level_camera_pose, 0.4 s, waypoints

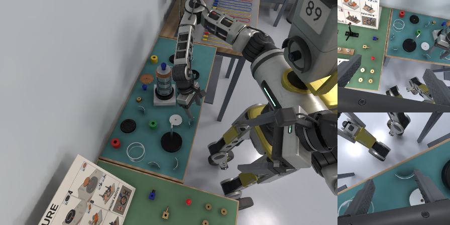R 111 777 517, 33 93 -17, -50 1 -87, 70. L 181 442 198, -56 81 20, 35 0 94, 110. Base. Camera 867, 0 84 54, 100 1 0
R528694379533593483450501413070 L545610300444581520535500594110 B500500500

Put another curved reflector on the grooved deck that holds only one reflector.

R527701372533593481450500413070 L545610300444581520534500594110
